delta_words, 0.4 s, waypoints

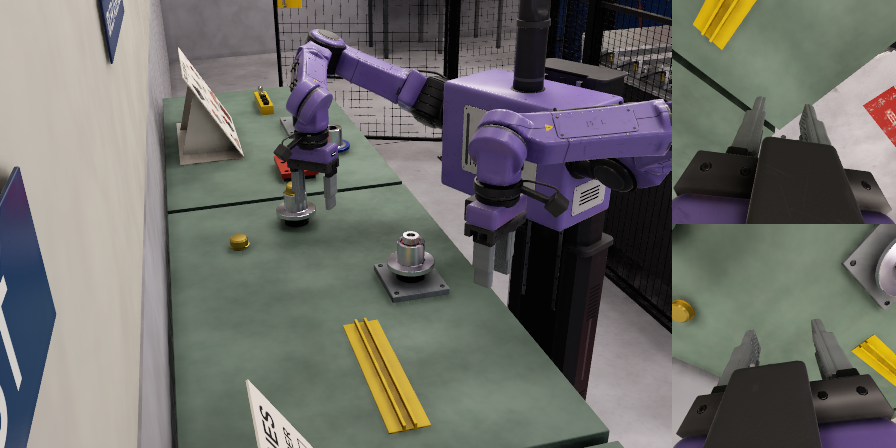R -66 604 1350, 0 100 0, 89 0 -46, 62. L 219 554 946, 0 100 0, 67 0 74, 42. Base. Camera 766, -2 44 90, 100 4 0

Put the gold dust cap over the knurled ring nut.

R left 70 down 3 away 35 ccw 31 L right 0 B500500500
